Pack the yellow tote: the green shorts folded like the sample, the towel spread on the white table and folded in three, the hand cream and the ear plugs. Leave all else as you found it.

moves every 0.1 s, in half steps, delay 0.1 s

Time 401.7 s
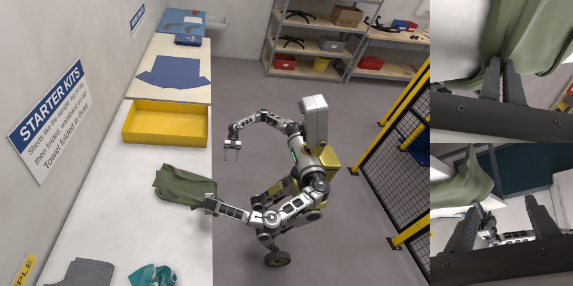C543 R556775503494555416600498492060e615746595 L520794439497583556496444583006e590740385

R490510452478522489500
R490510447473524486500
R490510444470528484500
R488510443468532480500e498530485
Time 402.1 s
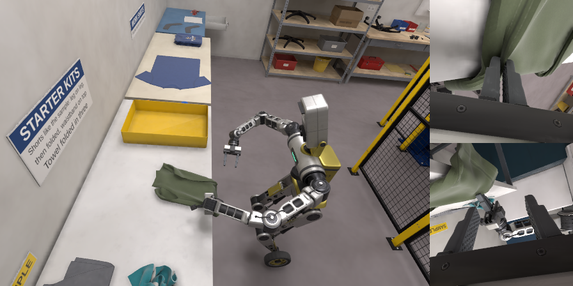C543 R554778493485541410596486477060e614753592 L520794439497583556496444583006e590740385

R490510444464534478500e499532483
R490510447462536474500
R492512455461540472500
R494512464458542469500
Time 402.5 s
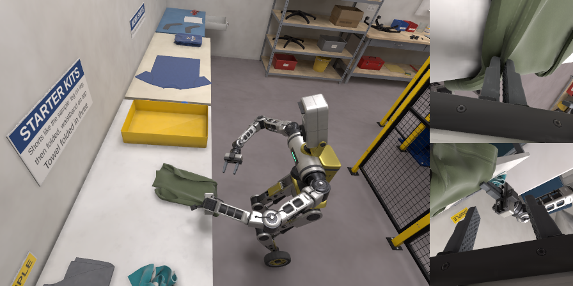C543 R552780481467521408583461461060e614760588 L520794439497583556496444583006e590740385

R496512472456542468500
R497516482457544467500e516548474
R499520490458544465500e513540475
R504522498458544465500e517540473
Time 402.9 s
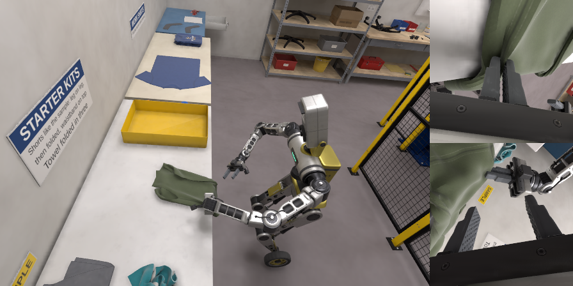C543 R551783476442505419555429456060e617770582 L520794439497583556496444583006e590740385

R510526506460544466500e522542471
R514530516463544468500e524540472
R518532520465542469500e525536475
R521532522468540471500e525532475
